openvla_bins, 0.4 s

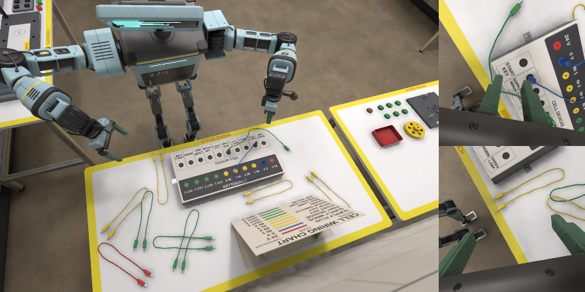R -392 -1 924, 41 42 81, 0 89 -46, 110. L 232 -127 1072, 3 64 77, -33 73 -59, 28. Base. Camera 1056, 7 -46 -88

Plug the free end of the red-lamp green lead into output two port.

128 128 128 128 128 128 255 162 119 135 145 86 96 64 128 128 128
